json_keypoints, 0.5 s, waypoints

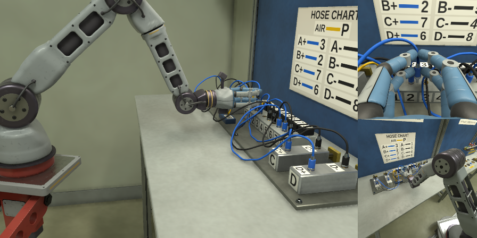R 638 -678 128, 34 -94 2, -94 -34 5, 0, tips 19 -7 147, 18 9 147, -18 12 146, -18 -12 146. Base. Camera -469 -620 402, 93 18 -32, 19 -98 0
{"arm": {"points": [596.2, -564.9, 125.6, 646.9, -674.1, 127.0, 628.2, -681.0, 128.0], "thumb": [18.5, -6.8, 147.3], "index": [18.4, 8.6, 147.4], "middle": [-18.4, 12.5, 146.0], "ring": [-18.4, -12.3, 145.7]}, "base": [0.0, 0.0, 0.000]}

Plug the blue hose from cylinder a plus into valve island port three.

{"arm": {"points": [584.4, -587.0, 123.5, 635.2, -696.1, 124.7, 616.5, -703.0, 125.7], "thumb": [18.7, 7.1, 140.5], "index": [18.4, -11.6, 137.7], "middle": [-18.4, -3.5, 139.1], "ring": [-18.4, 2.3, 139.7]}}
